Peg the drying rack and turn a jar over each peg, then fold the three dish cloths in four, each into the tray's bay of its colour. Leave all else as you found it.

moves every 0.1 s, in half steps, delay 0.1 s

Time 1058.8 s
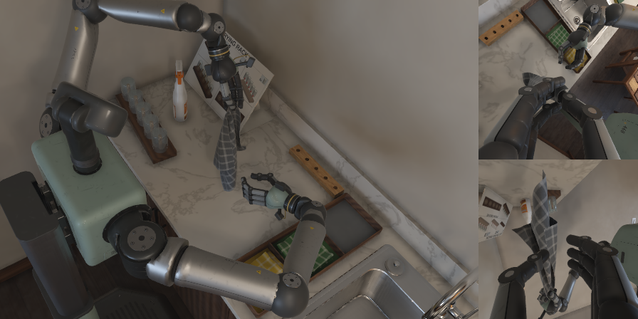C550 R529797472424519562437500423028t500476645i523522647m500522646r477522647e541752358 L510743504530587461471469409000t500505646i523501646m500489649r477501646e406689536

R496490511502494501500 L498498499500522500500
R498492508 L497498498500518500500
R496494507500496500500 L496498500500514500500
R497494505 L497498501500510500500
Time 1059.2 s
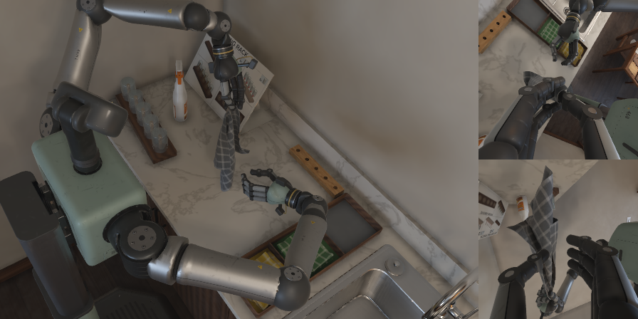C550 R529795474422518559440500420028t500476645i523522647m500522646r477522647e542752362 L510743504524587457458469415000t500505646i523501646m500489649r477501646e409688534

R495496504500498500500 L497498501500508500500
R496496503
hold
hold
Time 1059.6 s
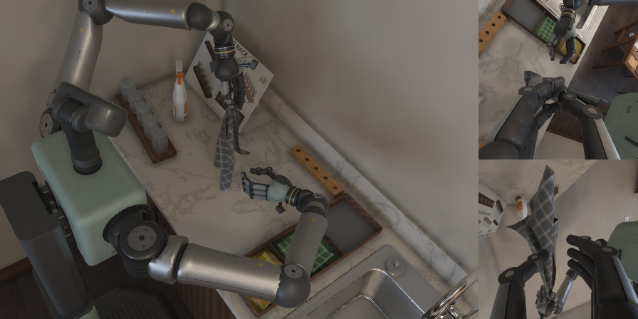C550 R529795475421517558441500419028t500476645i523522647m500522646r477522647e543752363 L510743504521587455454469417000t500505646i523501646m500489649r477501646e410687533

hold
hold
hold
hold
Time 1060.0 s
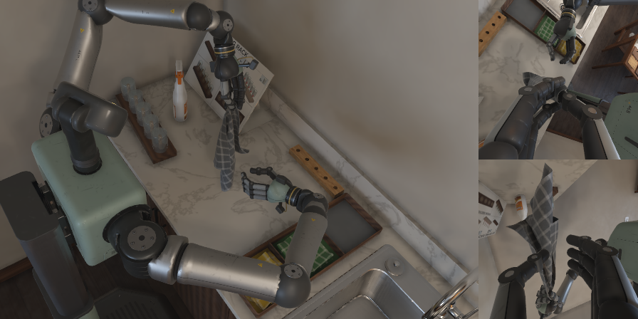C550 R529795475421517558441500419028t500476645i523522647m500522646r477522647e543752363 L510743504522587455454469417000t500505646i523501646m500489649r477501646e410687533

hold
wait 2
R492488502
R487476507
R483464509499502497500
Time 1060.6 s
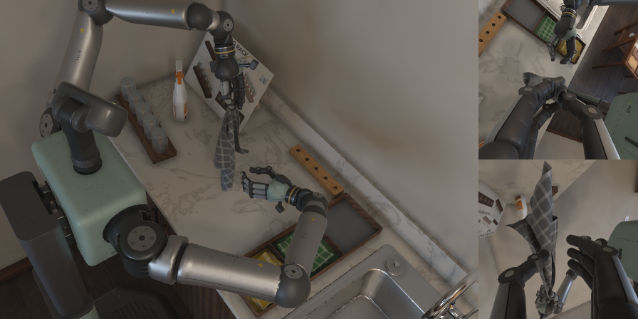C550 R528793475421517558441500419028t500476645i523522647m500522646r477522647e543751363 L510743504522587455454469417000t500505646i523501646m500489649r477501646e410687533

R480456512497504496500
R477452512497504496500
R477450512497504496500
R477450512497504496500e497476496
